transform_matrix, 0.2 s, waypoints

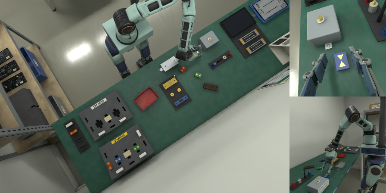R 350 408 882, 0 69 -73, 100 0 -1, 56. Base. Camera 544 -196 2123, -10 6 -99, 54 84 0
matrix: 0.007 1.000 -0.004 0.350 0.728 -0.002 0.686 0.408 0.686 -0.007 -0.728 0.882; gripper: 0.056
base: 0.000 0.000 0.000

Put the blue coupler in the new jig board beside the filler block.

matrix: 0.002 1.000 0.002 0.350 0.731 -0.002 0.683 0.408 0.683 0.000 -0.731 0.875
